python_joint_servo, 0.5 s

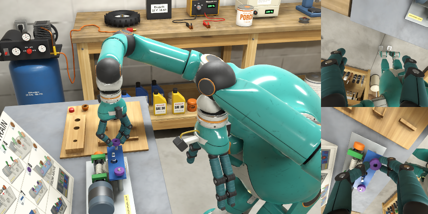R joints 128 61 -77 101 109 -94 -125, 490 -111 108, 0 0 -100, -97 -24 0, 19, tips 0 -18 145, 12 18 146, -12 19 146. L joints 136 89 -69 111 -56 111 -30, 394 266 228, 0 0 -100, 0 -100 0, 126, tips 0 75 145, 12 -74 147, -12 -74 147. Torso joints 383. Base. Camera 716 741 742, -35 -79 -51, -91 41 -1
right.servo_j([2.225, 1.059, -1.351, 1.756, 1.902, -1.644, -2.176])
right.gripper.move(0.019)
right.move_thumb(0.000, -0.018, 0.145)
right.move_index(0.012, 0.018, 0.146)
right.move_middle(-0.012, 0.019, 0.146)
left.servo_j([2.382, 1.562, -1.212, 1.946, -0.986, 1.939, -0.524])
left.gripper.move(0.126)
left.move_thumb(0.000, 0.075, 0.145)
left.move_index(0.012, -0.074, 0.147)
left.move_middle(-0.012, -0.074, 0.147)
torso.move(0.383)
base.move(0.000, 0.000, 0.000)

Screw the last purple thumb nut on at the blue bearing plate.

right.servo_j([2.207, 1.059, -1.356, 1.770, 1.885, -1.627, -2.170])
right.gripper.move(0.005)
right.move_thumb(0.000, -0.005, 0.140)
right.move_index(0.012, 0.008, 0.143)
right.move_middle(-0.012, 0.010, 0.143)
